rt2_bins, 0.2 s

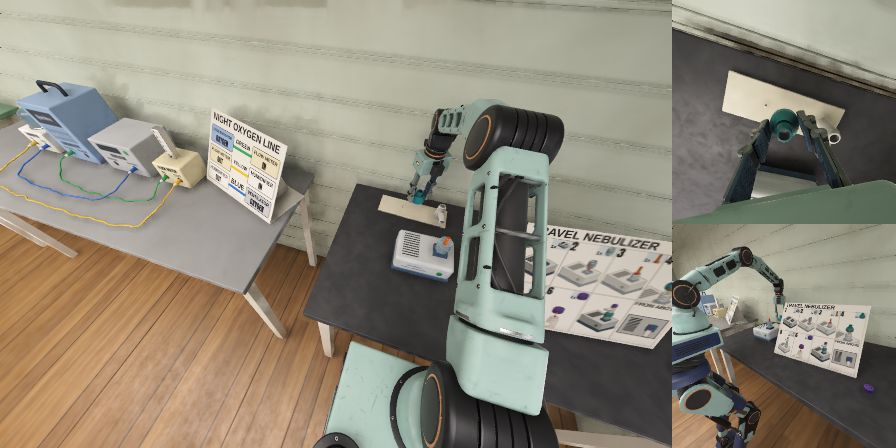R 673 69 92, 0 0 -100, 53 -85 0, 46. Base. Camera -9 159 708, 58 20 -79, 32 -95 0

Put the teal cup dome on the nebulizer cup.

0 127 128 144 128 128 154 188 128 128 128
